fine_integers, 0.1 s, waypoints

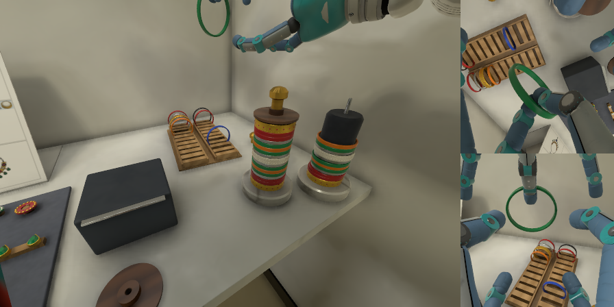R 442 206 1100, 17 98 -9, 68 -18 -72, 78, tips 0 -45 123, 46 0 123, 0 46 123, -46 0 123. L 448 283 1133, 0 0 -100, -16 -99 0, 0, tips 0 4 123, 79 0 120, 0 -3 123, -80 0 120. Base. Head 34 31. Camera 151 51 1064, 70 48 -52, 56 -83 0
44215,20599,109958,-16310,-5047,-7072,7786,0,-4550,12295,4585,0,12334,0,4576,12296,-4588,0,12315,44770,28264,113284,-31302,2558,2,0,0,438,12328,7894,0,11989,0,-348,12314,-7965,0,11987,0,0,0,5987,5495

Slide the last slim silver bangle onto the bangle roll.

43920,24244,110569,-15431,-4956,-7354,7824,0,-4550,12296,4617,0,12335,0,4608,12298,-4619,0,12317,44816,28278,113188,-31302,2565,5,0,0,-240,11943,7890,0,11988,0,583,11808,-8004,0,11950,9,-4,12,5948,5500
